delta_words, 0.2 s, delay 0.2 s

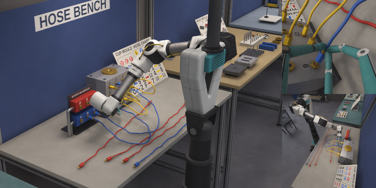R -122 1105 2296, 28 54 79, -32 83 -45, 1, tips 0 -12 198, -1 0 197, -7 3 197. Base. Camera 1159, 0 40 92, 100 0 0

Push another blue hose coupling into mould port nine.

R left 20 up 2 away 15 tipaway 0 open 57t500536482i459475470m541477474 B500500500
